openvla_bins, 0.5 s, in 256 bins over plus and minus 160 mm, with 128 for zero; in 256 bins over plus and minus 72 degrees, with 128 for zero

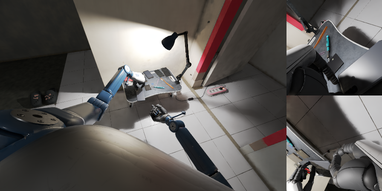R 83 63 953, -56 -77 31, -15 46 87, 0, tips 46 111 134, 41 156 172, 7 57 91, -14 54 83, -31 53 78. L -39 -86 1182, -2 49 87, -99 12 -10, 9, tips 21 -45 177, 22 -88 178, 9 -62 106, -14 -57 94, -30 -56 85. Camera 1114, 0 -65 -76

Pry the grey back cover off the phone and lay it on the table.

128 128 128 128 128 128 0 128 128 128 128 128 128 128 128 128 128 128 128 128 128 128 126 142 117 128 123 123 18 128 128 128 128 128 128 128 128 128 128 128 128 128 128 128
